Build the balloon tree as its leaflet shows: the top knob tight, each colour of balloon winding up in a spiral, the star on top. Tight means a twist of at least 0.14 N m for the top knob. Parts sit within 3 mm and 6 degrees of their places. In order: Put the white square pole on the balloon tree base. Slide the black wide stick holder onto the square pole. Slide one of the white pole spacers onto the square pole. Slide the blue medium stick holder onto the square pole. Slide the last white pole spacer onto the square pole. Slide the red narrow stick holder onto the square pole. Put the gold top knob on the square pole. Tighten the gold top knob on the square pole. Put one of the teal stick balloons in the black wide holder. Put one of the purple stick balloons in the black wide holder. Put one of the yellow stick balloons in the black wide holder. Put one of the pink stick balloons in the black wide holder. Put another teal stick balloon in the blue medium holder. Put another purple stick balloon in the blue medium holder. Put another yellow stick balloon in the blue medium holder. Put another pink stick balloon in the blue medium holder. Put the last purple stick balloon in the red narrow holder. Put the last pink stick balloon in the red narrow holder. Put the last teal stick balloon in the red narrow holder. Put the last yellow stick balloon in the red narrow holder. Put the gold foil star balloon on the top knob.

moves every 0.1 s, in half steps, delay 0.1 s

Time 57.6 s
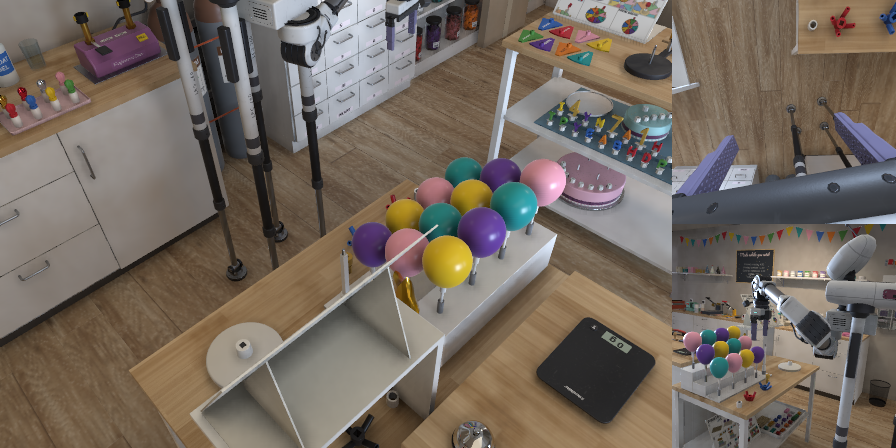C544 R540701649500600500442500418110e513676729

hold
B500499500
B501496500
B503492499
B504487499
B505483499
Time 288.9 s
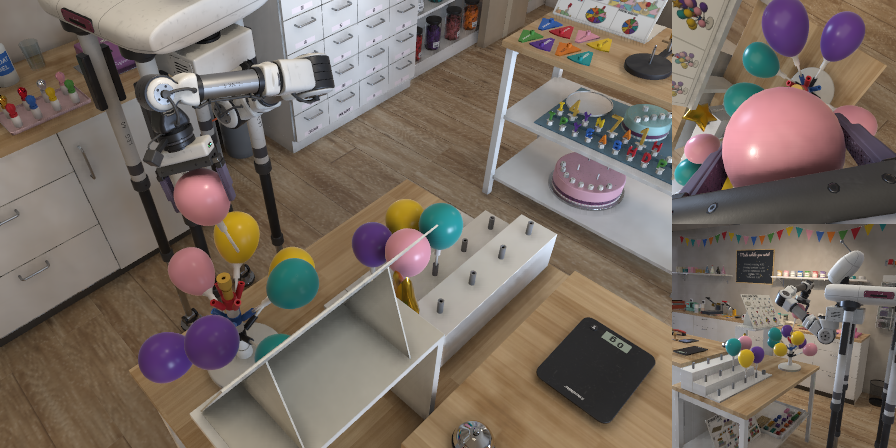C544 R425691461525593473403526502105e478661532

R414560481504514472500e423518428
R411562482504514472500
R408562482503514473500
R408560482503514473500
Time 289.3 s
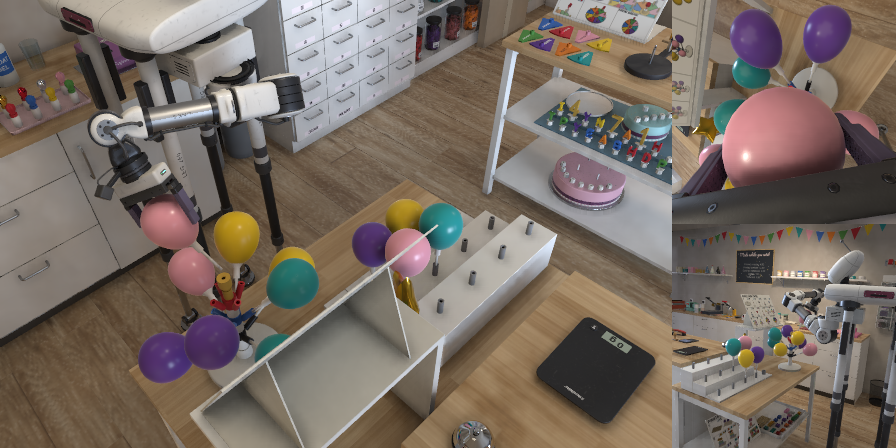C544 R407703457540587473412545513105e462664517

R410560484503514473500
R415560484503514473500e394518461
R431558485504514476500e409518471
R451550487503510481500
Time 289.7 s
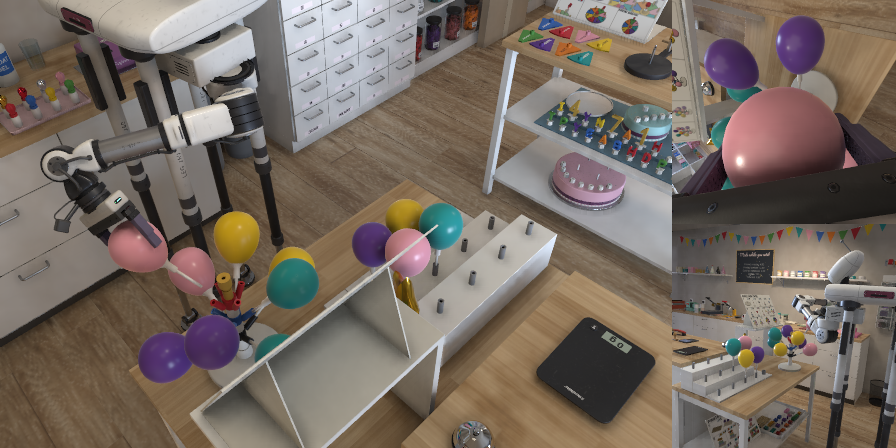C544 R389716453554579471424561523105e439667506

R482546488502508487500
R505544489
R525540491499502497500
R535534494
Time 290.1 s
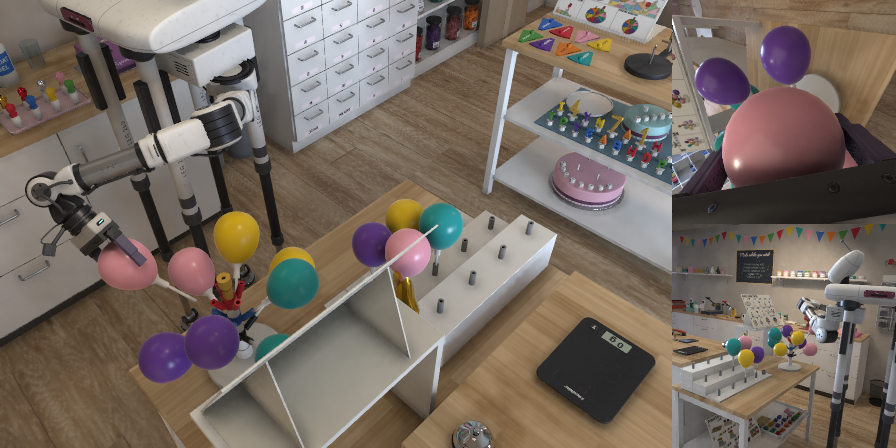C544 R383726450561573469432568528105e430672503

R524522497
R510508499
hold
hold
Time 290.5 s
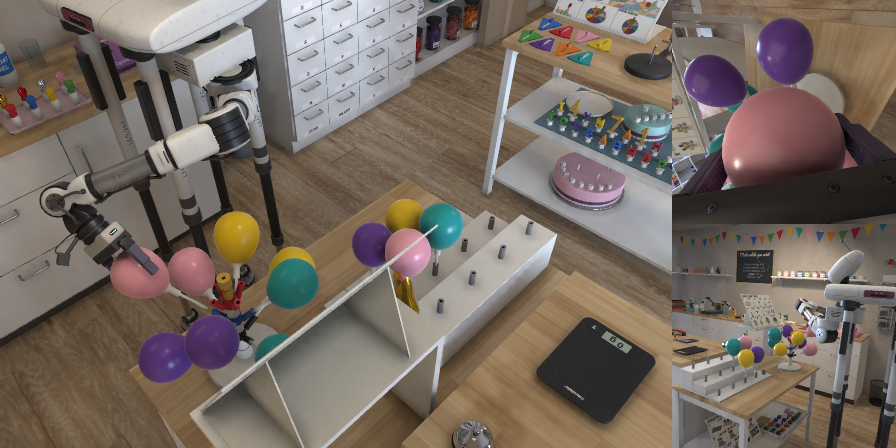C544 R388731449561573469433569528105e434673502

R506504499502500501500
R511510498
R513514499
R513514499
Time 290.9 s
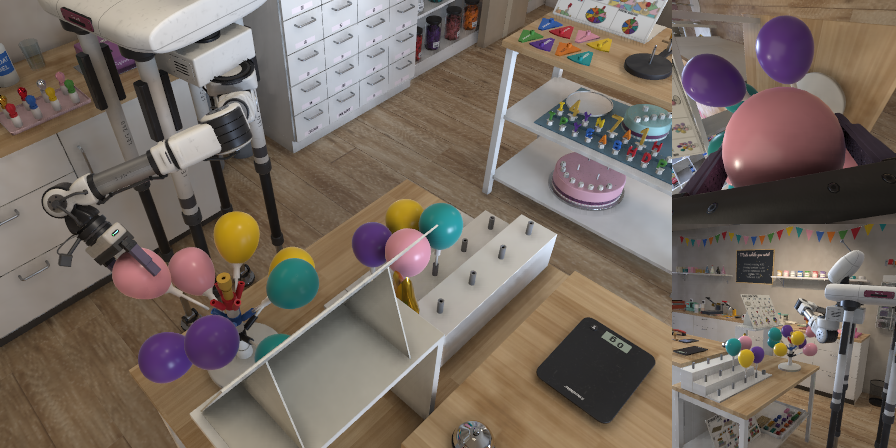C544 R389732449561573469432568528105e435674502

R513512499
R513510499
R509508501
hold
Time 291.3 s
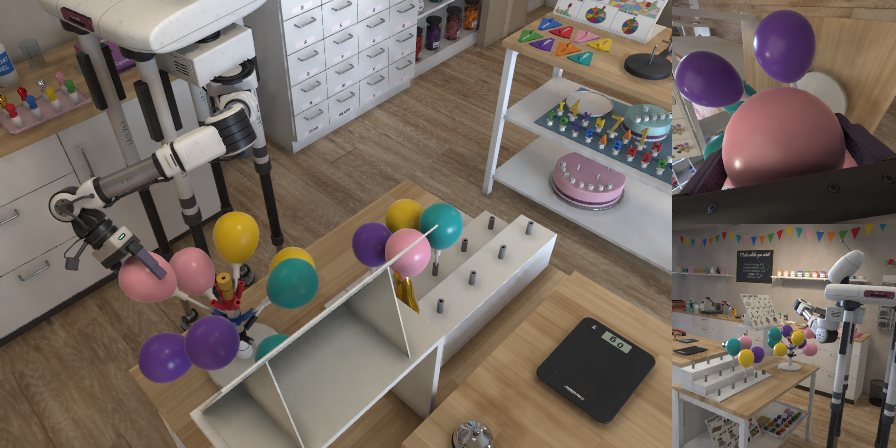C544 R392734449561573469432568528105e437674502

R500500500
hold
R500502500
R507512500
R517522499499500497500
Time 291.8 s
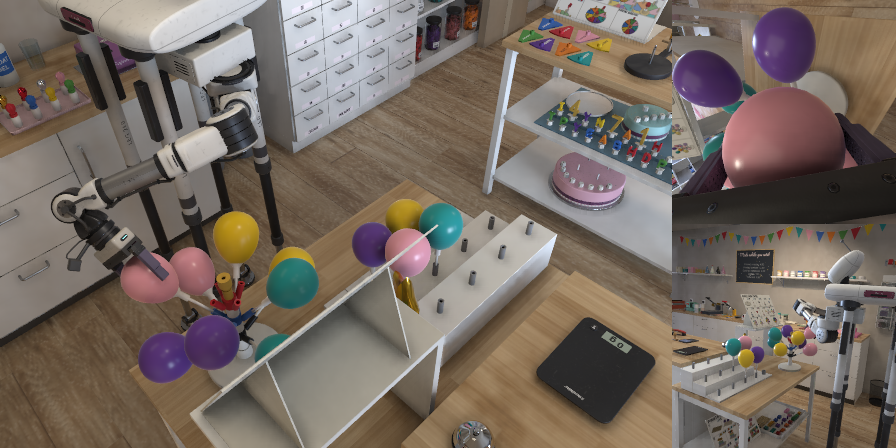C544 R392735449561573469433568528105e438675502

R521526497499500497500
R520526499499500497500
R512516501
R504506501
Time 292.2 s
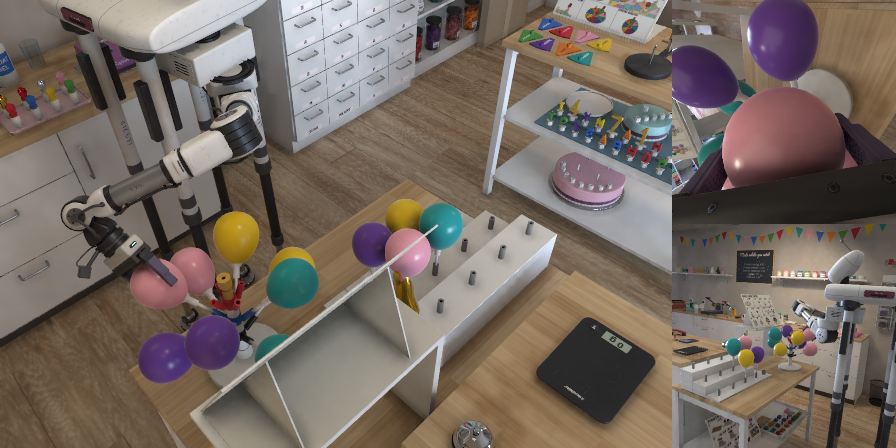C544 R396740449562572469434570528105e440676502

hold
hold
R501502498500500500514
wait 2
R502502501
hold
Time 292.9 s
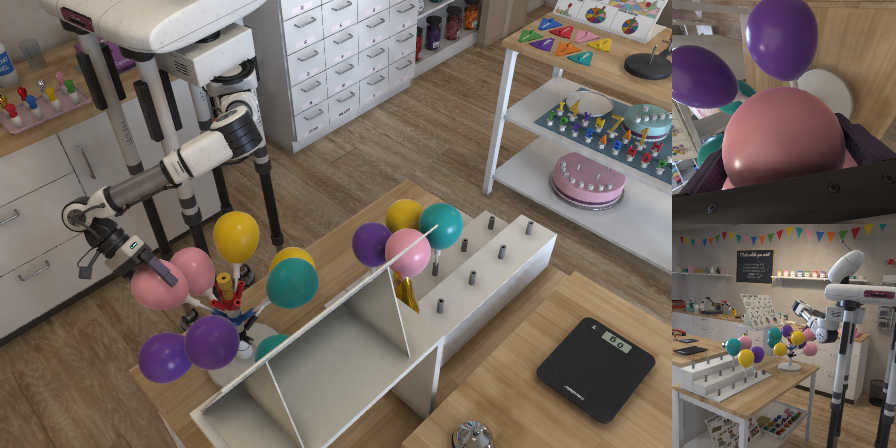C544 R396740449562571469434570528106e440676502

hold
R502496508
R503492524
R496480536
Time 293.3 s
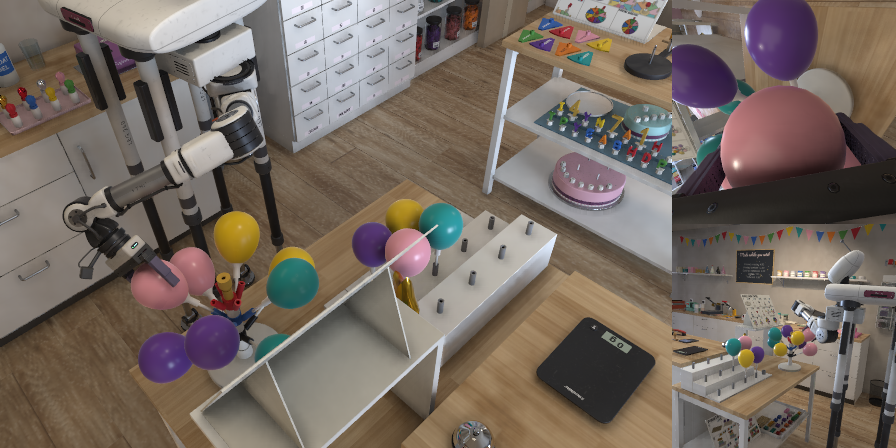C544 R397741449562572469434570528110e441676502

R479466539
R463454533
R456450531
R476454532498496506500
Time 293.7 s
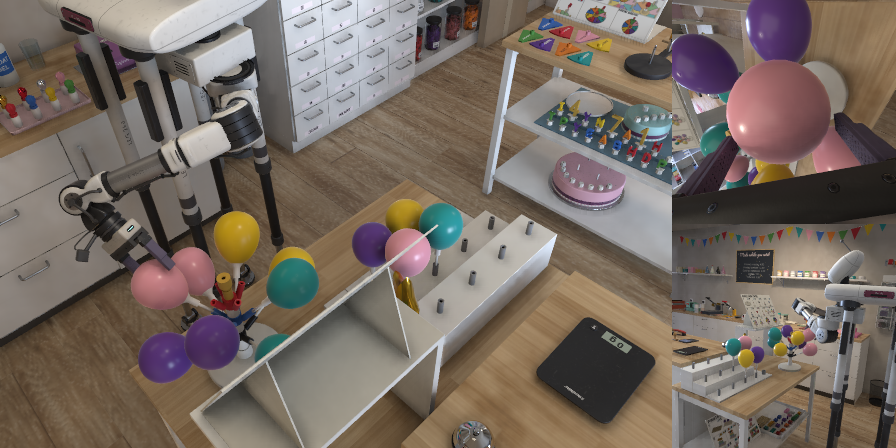C544 R393734457562572468434570528110e440672504

R519460537492490516500
R559464541488486526500
R577464546485484531500
R583466545485484531500e623482565
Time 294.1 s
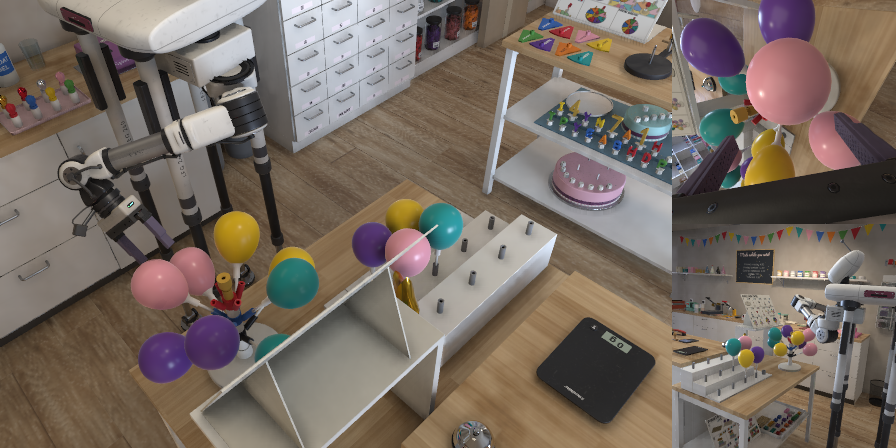C544 R395725464556576468426564521110e447666509

R585468542485482531500e620494572
R589474535486480529500e616502579
R594478529485478526500e607510581
R597484521487474523500
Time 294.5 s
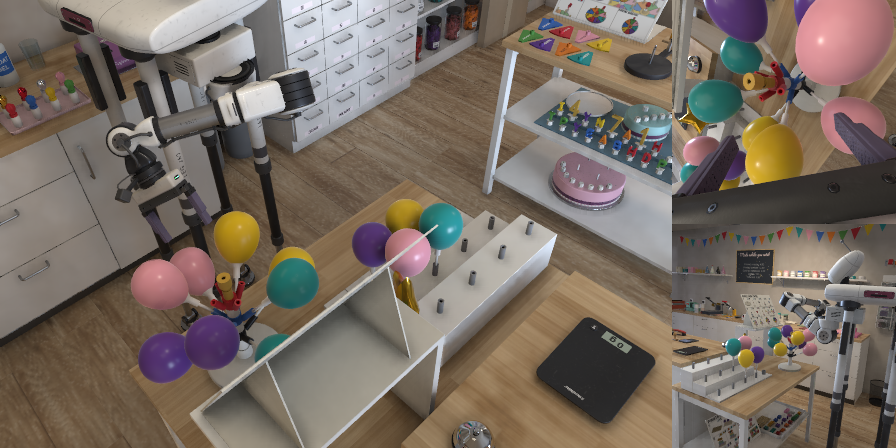C544 R413719473543583465412547504110e472664524

R598492512490472522500
R602498503491472521500
R605504493492470519500
R605510490493466517500
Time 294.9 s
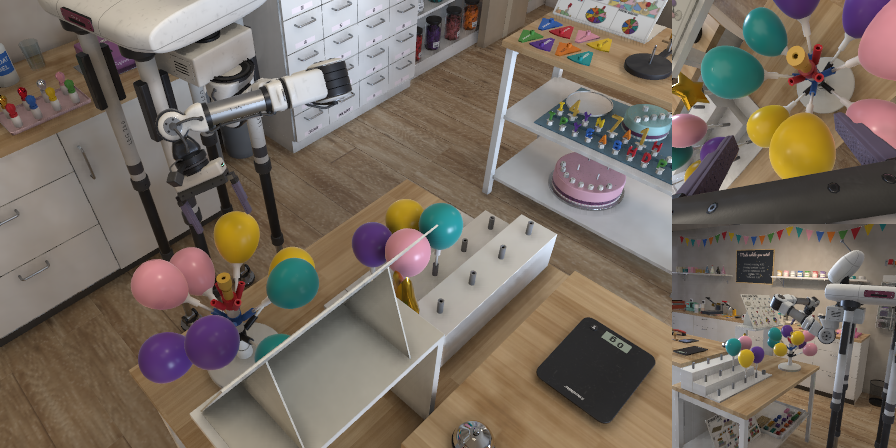C544 R433716476536587465407531483110e491669541

R603514494493464517500
R599518503493466514500
R596520511492464512500e537536560
R590524519493464510500
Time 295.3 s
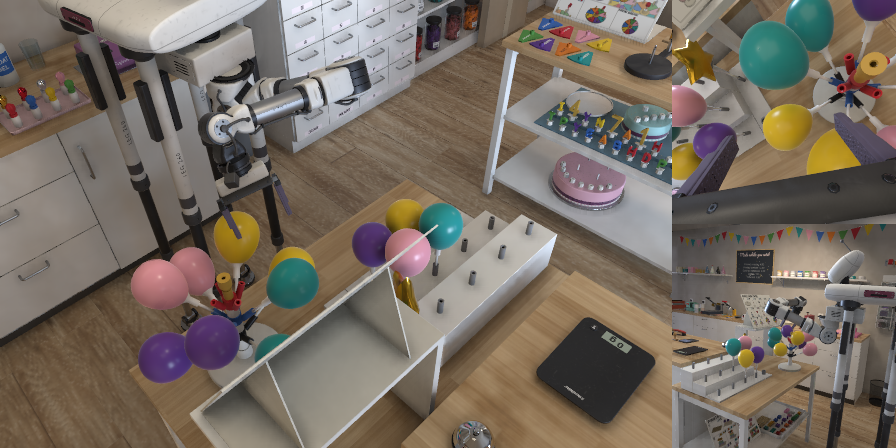C544 R455719476533589469411518459110e502676555

R583528526494464508500
R577532536494464506500
R574536544494462506500
R572540550494462506500
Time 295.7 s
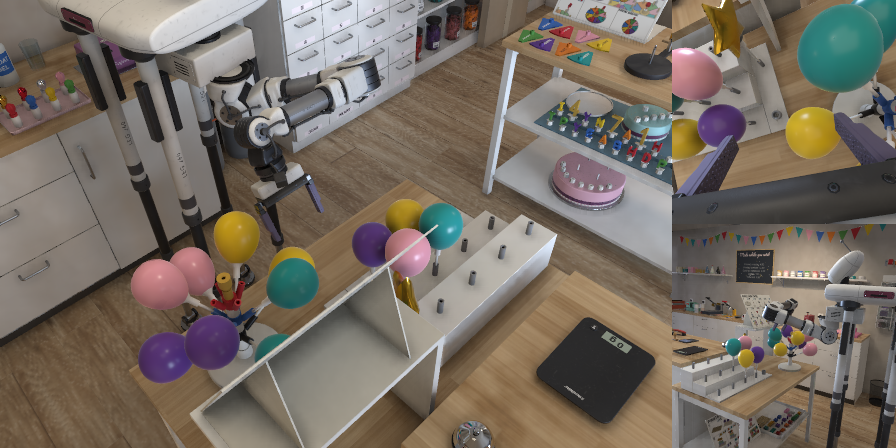C544 R473725481535590473424510436110e507682568

R571542552494462506500
R571542552494462506500
R569540551495462504500e510532562
R569542551495462504500
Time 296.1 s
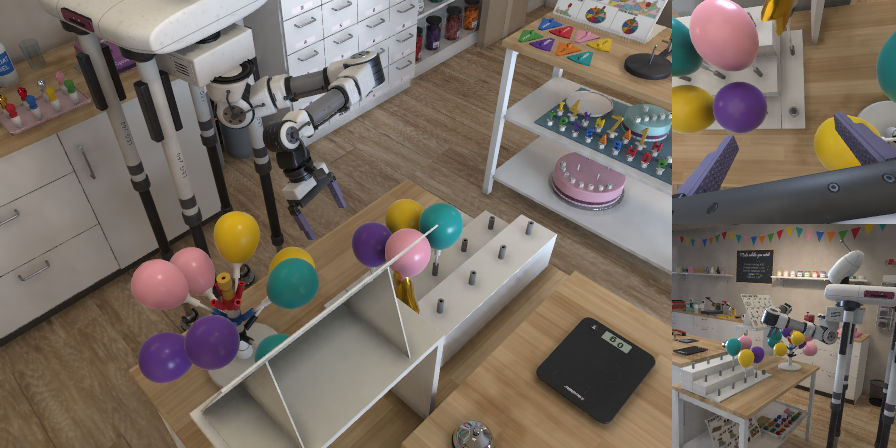C544 R488734492537590479444504417110e511687582

R569542551495462504500
R564546540495468504500
R554554524496480502500
R535548509499490502500
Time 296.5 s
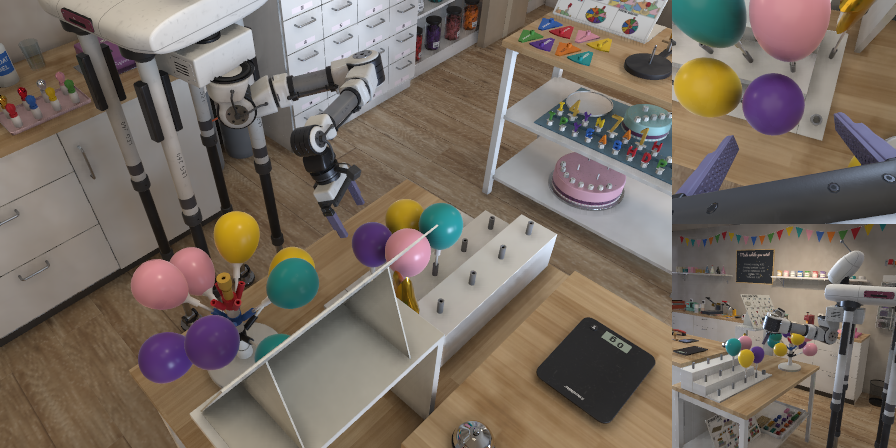C544 R502743502539591486467499405110e511694595

R515524503
hold
R500498500
hold
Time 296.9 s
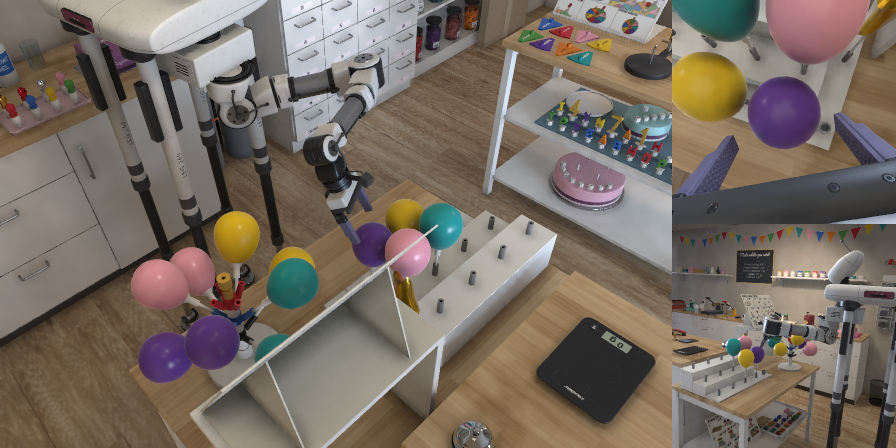C544 R506749503539591487472498404110e512697597

R507512497
R513530494501502498500
R517542492
R519542493
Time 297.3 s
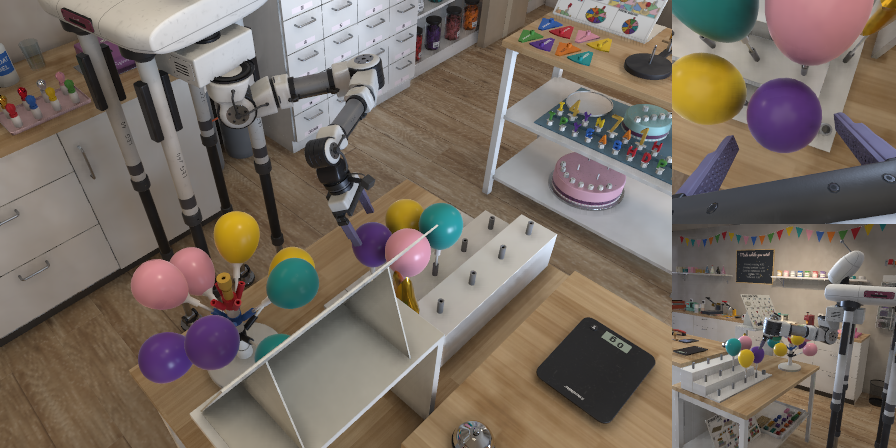C544 R508752503539591487471499404110e512698597

R516538494e503524499
R515536496e503528499
R515534496
R515532496
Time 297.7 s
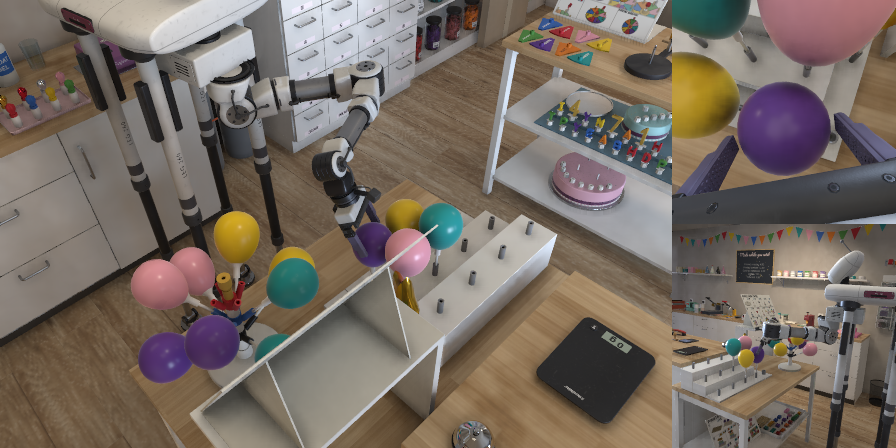C544 R511760502539591487471499404110e512703596

R512530496
R511524495
R507518497
hold
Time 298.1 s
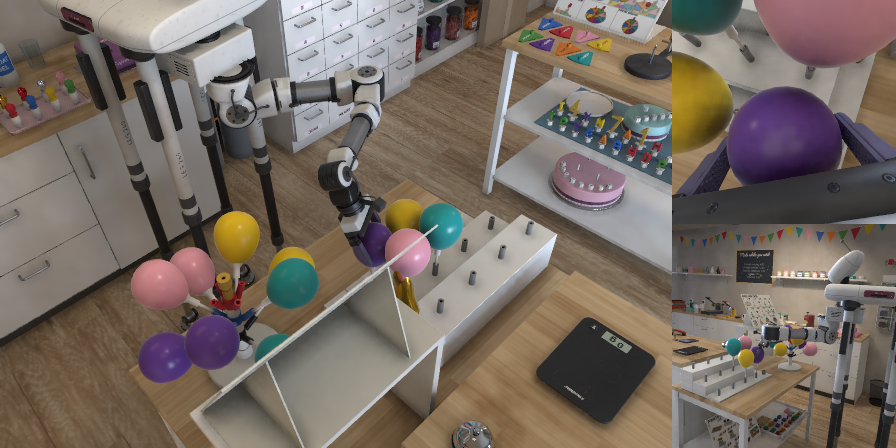C544 R514766501540591487471499404110e513706596

hold
hold
R500500500500500500494
hold
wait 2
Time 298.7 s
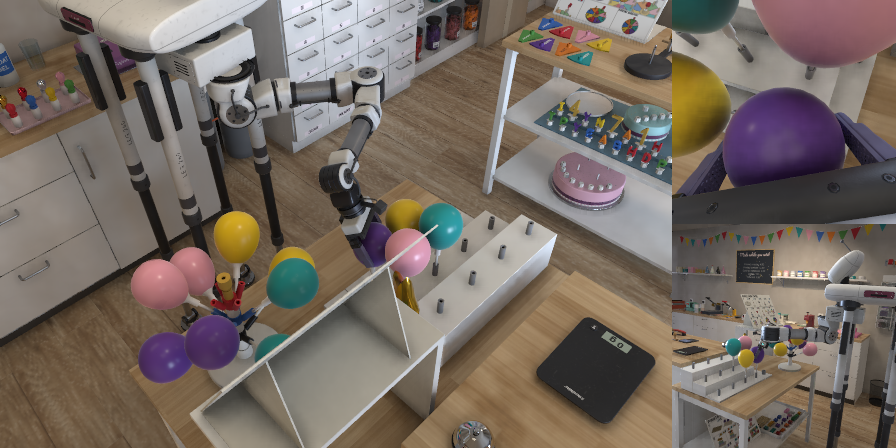C544 R515767500540591487471499404110e513707596

hold
R500500500500500500494
hold
hold
R500486500
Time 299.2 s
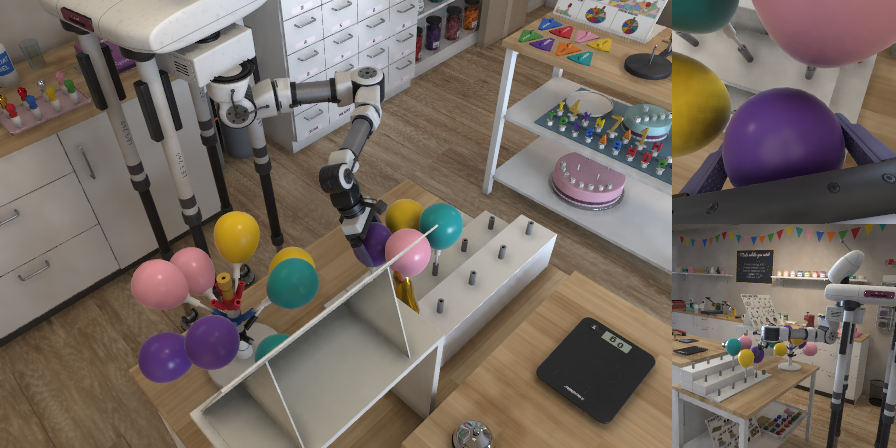C544 R515767500540591487471499404105e513707596

R500460500
R502440501
R502434501
R500448500
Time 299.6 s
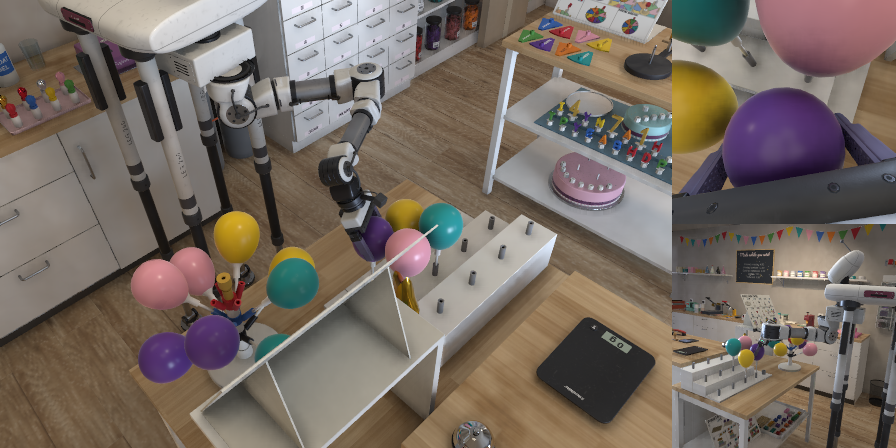C544 R515760501540591487471499404105e512703596

R500474500
hold
hold
hold
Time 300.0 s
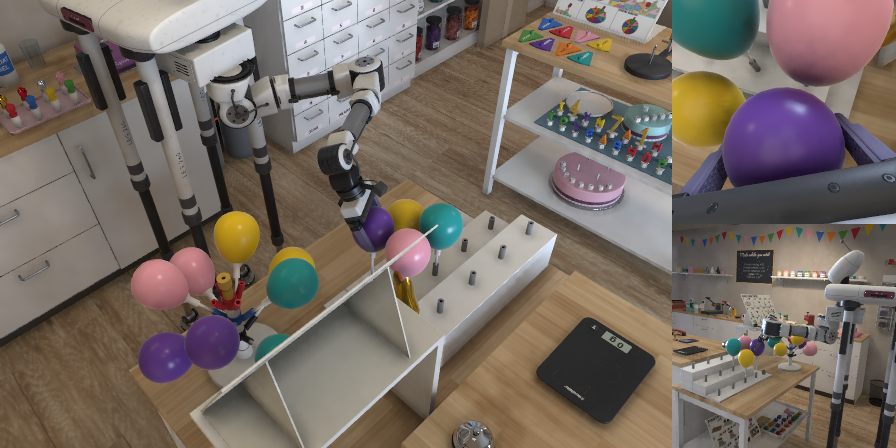C544 R515753501539591487471499404105e512699596

hold
R489464505501502503500e498490503
R475430509502504504500e495470504
R452416504505508511500e495462489
R432422493511512517500e497460469
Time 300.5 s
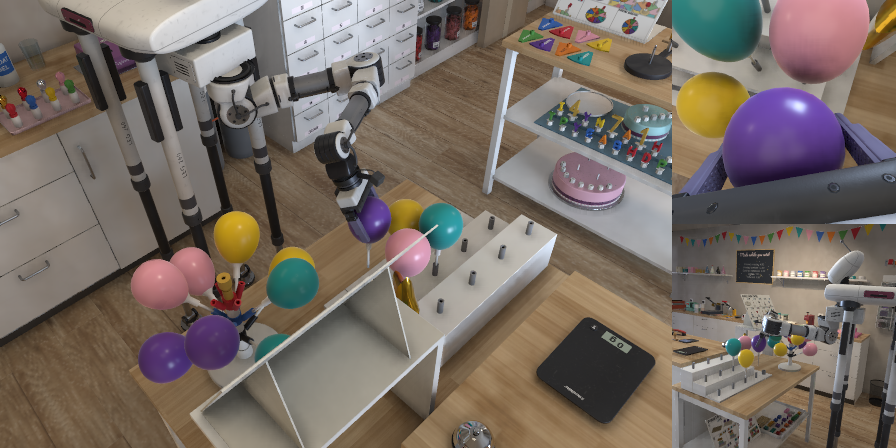C544 R511744502537592487469499405105e512697597

R418424486513514520500e498464453
R415426484512516522500e490446453
R418426479512518522500e485434454
R422426472510518521500e483444446
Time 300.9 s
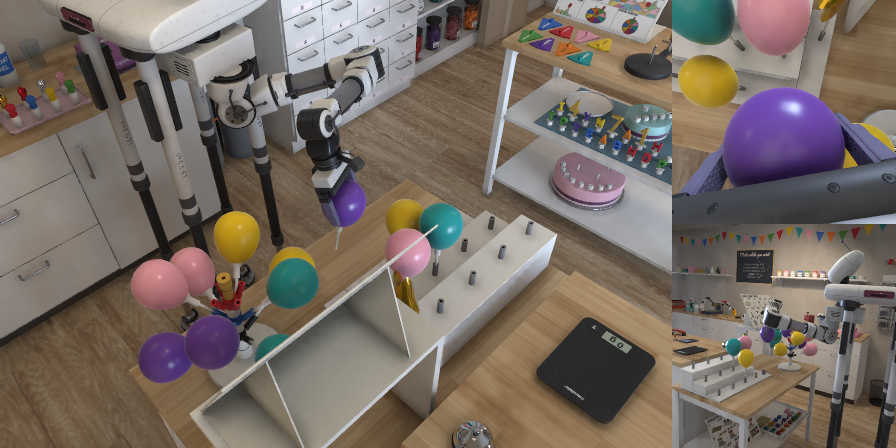C544 R495728499523597491459502409105e511687590

R430430461508518520500
R439436450508520520500
R449438440507520519500
R454440431503522517500
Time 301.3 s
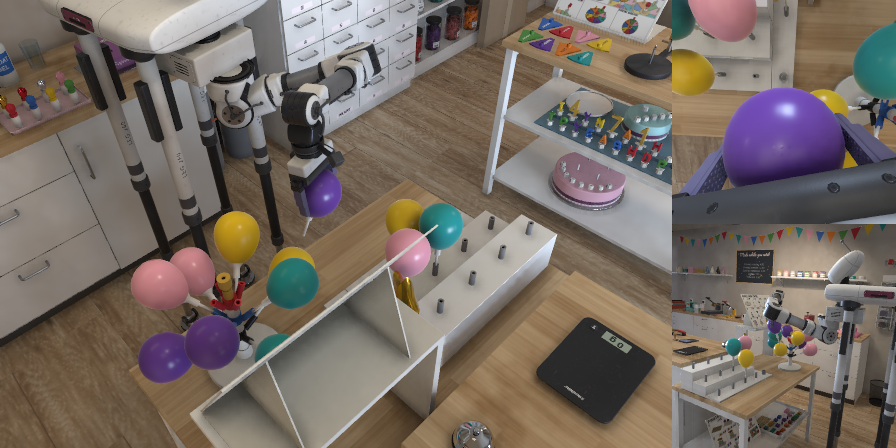C544 R481714490507600496446500416105e508679577

R464442421502522516500
R472446409500524514500
R474450401498524513500
R476452398498524513500
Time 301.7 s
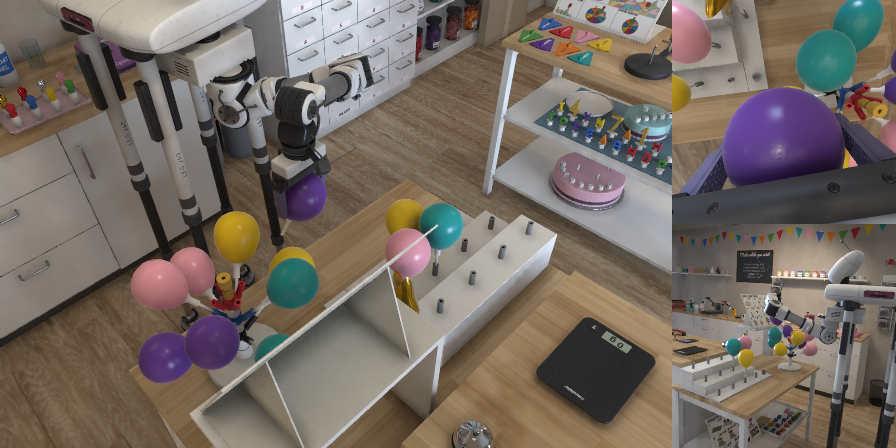C544 R474702473495600497433495426105e502676558

R475458400497524512500
R474466401495526511500
R469484402493528510500
R465500405492530509500
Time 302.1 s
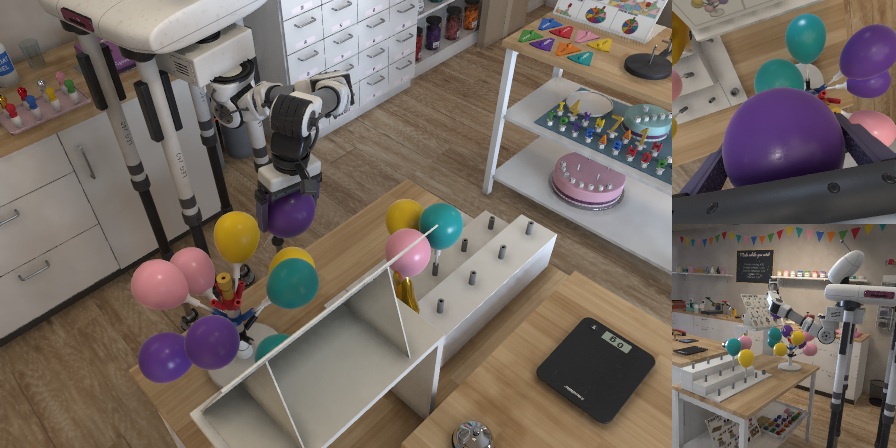C544 R468693452485599497421486440105e491674537

R458520407489532505500
R454534410488534504500
R451542415489534502500
R455548427489530502500
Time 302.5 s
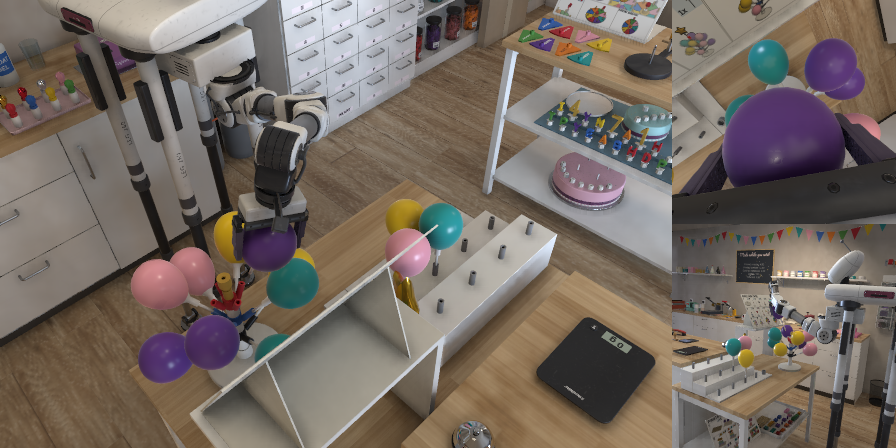C544 R459697433479598495410479461105e477677520

R461548457490520501500
R473546487
R486530500498502499500
hold
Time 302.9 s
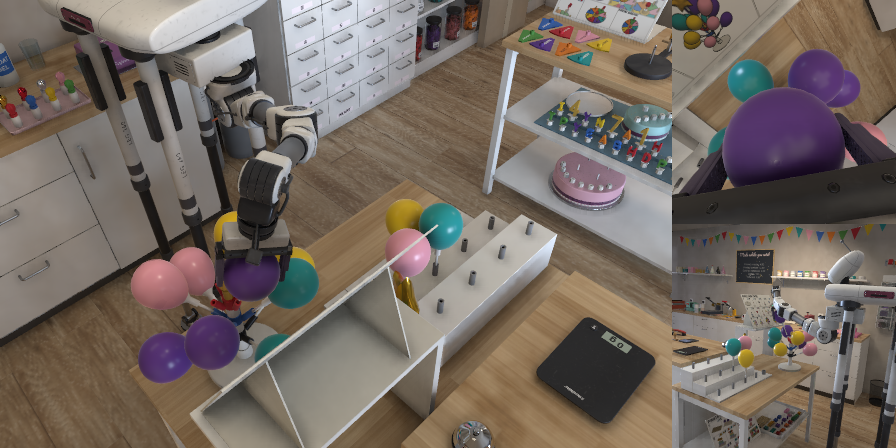C544 R452707425478597493406477473105e471682513

hold
hold
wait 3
R502500501
hold
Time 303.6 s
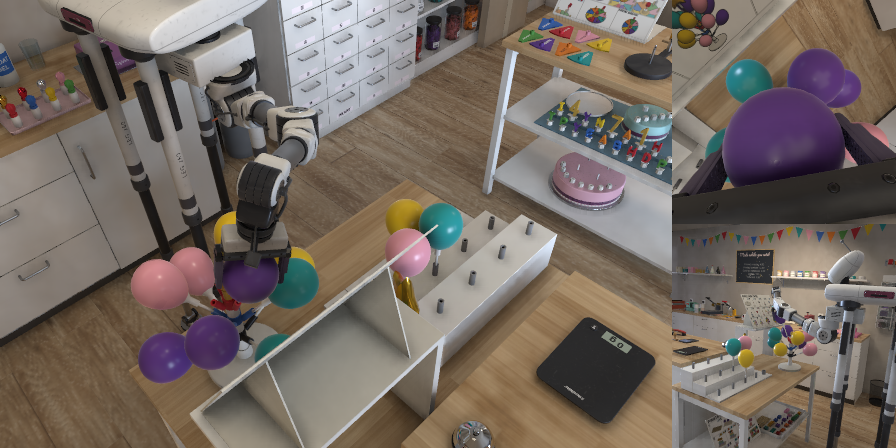C544 R451707425478597494406477474105e472683513

hold
hold
R496506502
R494512506
R493516507
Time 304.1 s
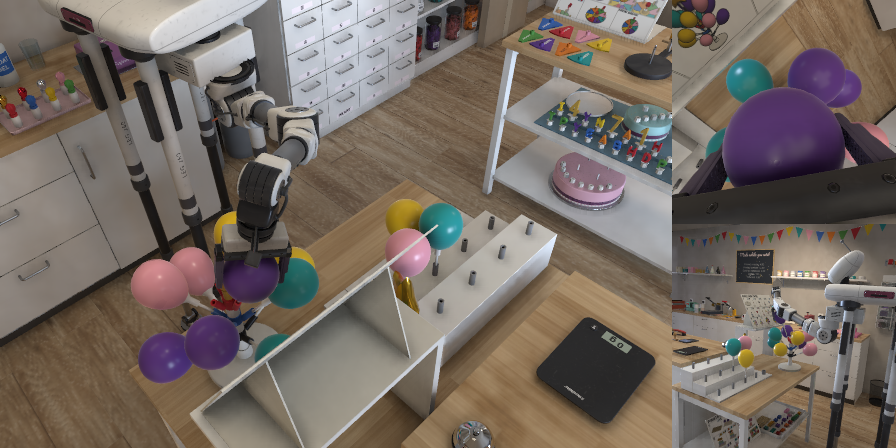C544 R451708425478597494406477473105e472683514

R494518508
R494518508
R494520508502500501500
R493524507
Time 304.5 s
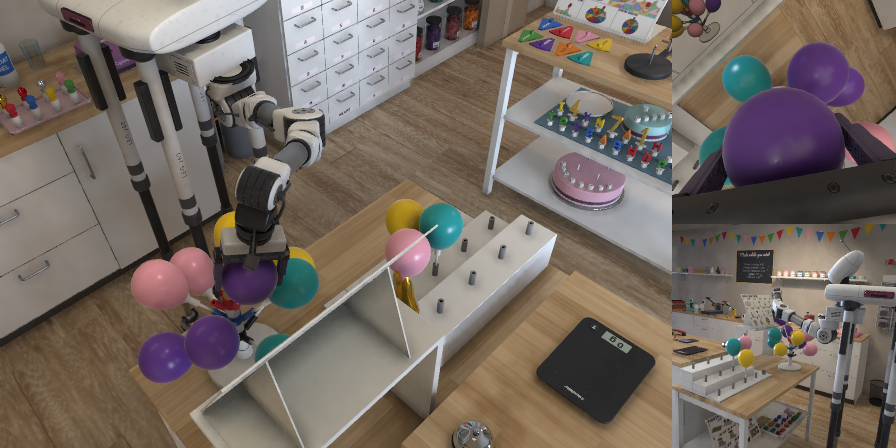C544 R450711427478597493406477473105e476685515

R491528506503500502500
R493530507502500504500
R493528507
R497518505
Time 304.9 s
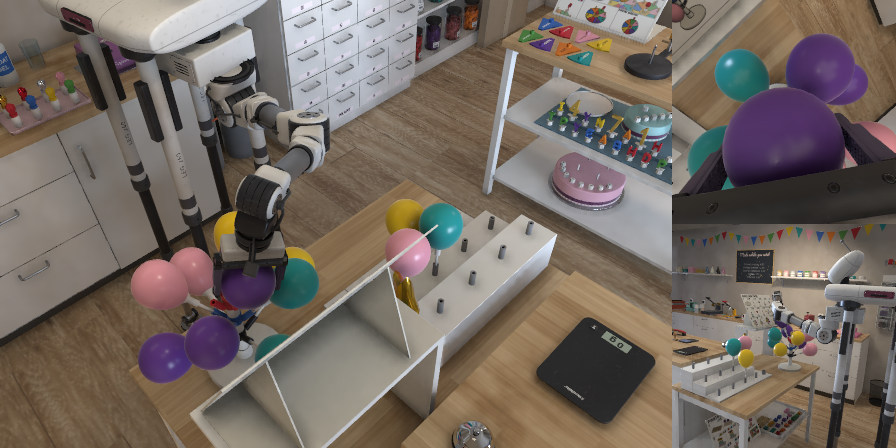C544 R448717429477597495407476473105e478688516

hold
hold
hold
R500504500502500501514
hold
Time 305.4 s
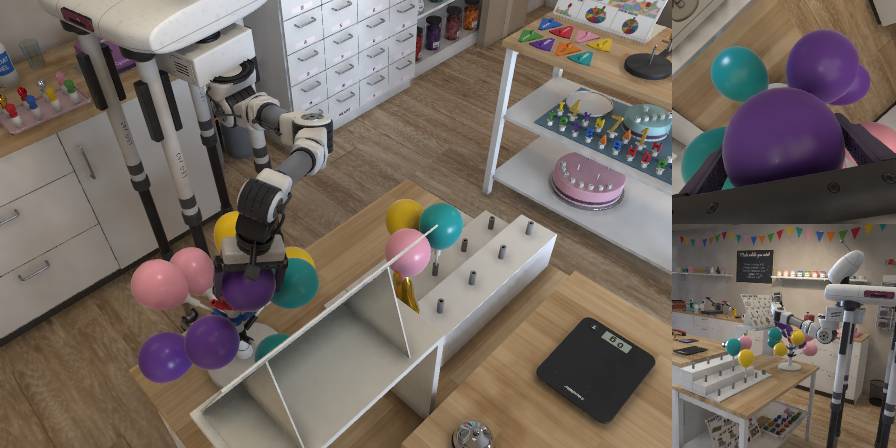C544 R448719429476597495407475473105e479690517

hold
hold
hold
hold
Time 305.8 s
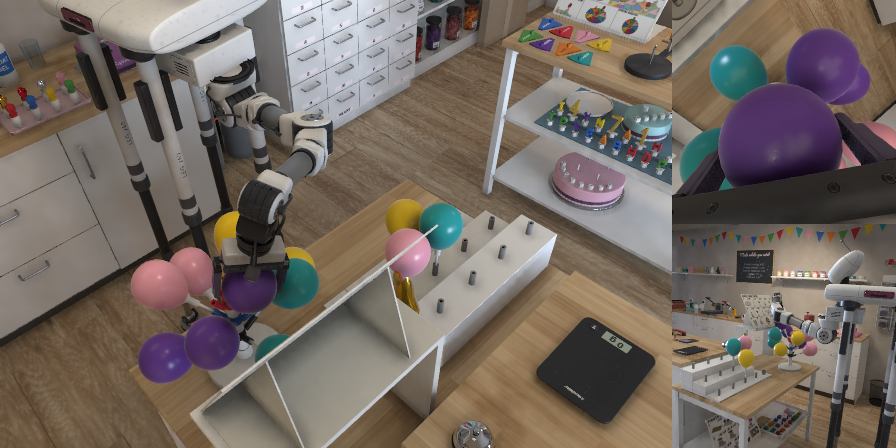C544 R448720429475597496407475473110e479690517

R499494509
R498484525
R501466532
R507446526
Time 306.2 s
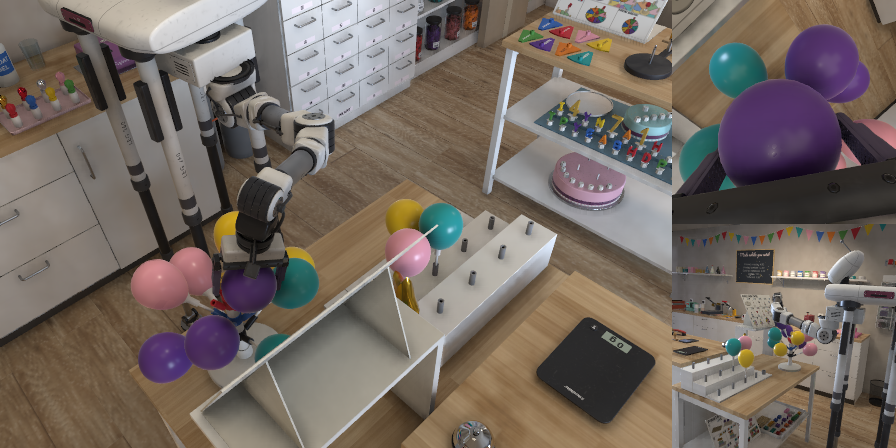C544 R447718431476597496407475473110e481689518

R511430519
R514424514
R523428515501496498500
R533444522503488495500
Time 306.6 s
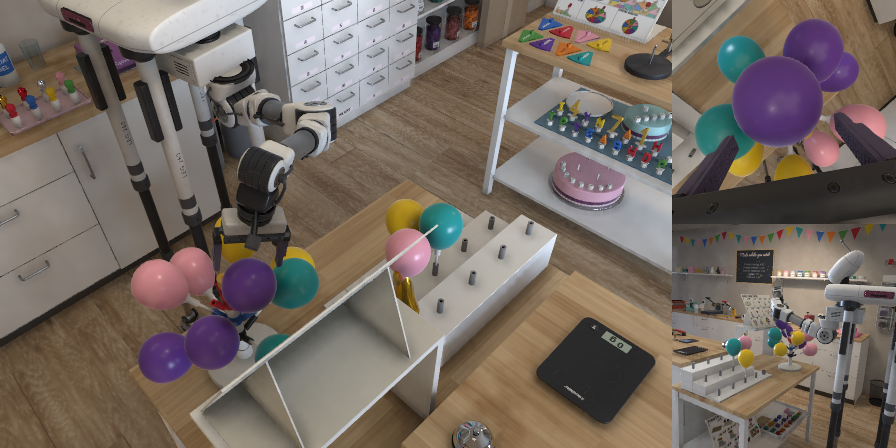C544 R450705436475597495407475473110e481683521

R546466533507478490500
R553486543508470488500
R562498548509464487500
R562504548509464487500
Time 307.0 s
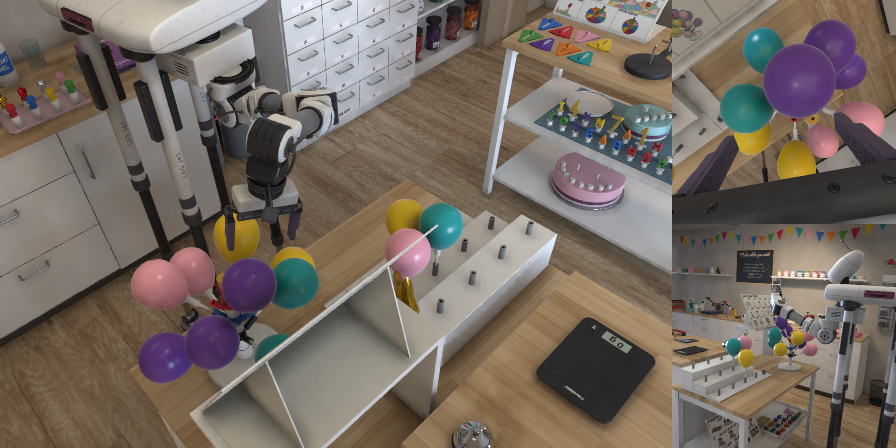C544 R458697443482598496411482459110e484677526

R561508545509464487500
R563510542506464487500
R567512540506464487500
R569514536504464486500
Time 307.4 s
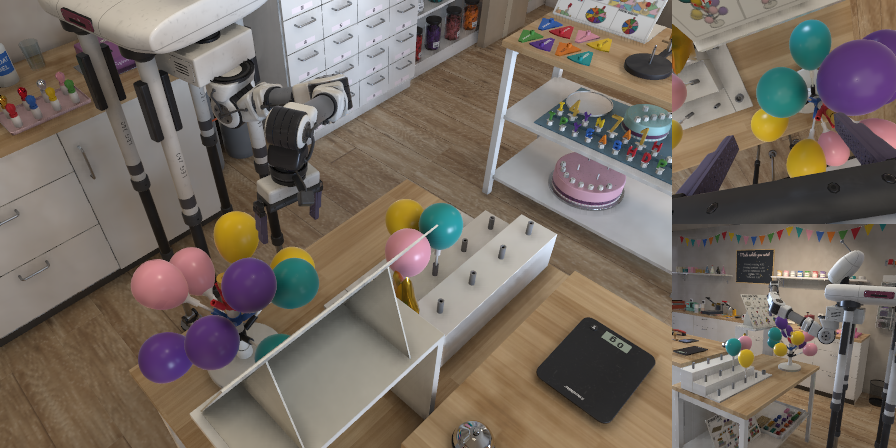C544 R471698452492600498424493436110e491675536

R570520532504464486500
R572524529504462486500
R573528527503462485500
R572530526501464484500
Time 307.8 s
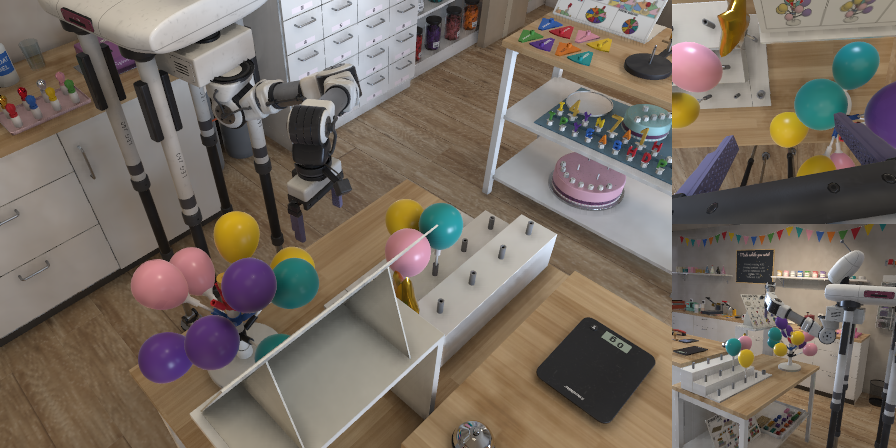C544 R486702460502600500443502418110e495674544

R569534526500464486500
R566536527498464484500
R562542526498464484500
R561546528497464483500
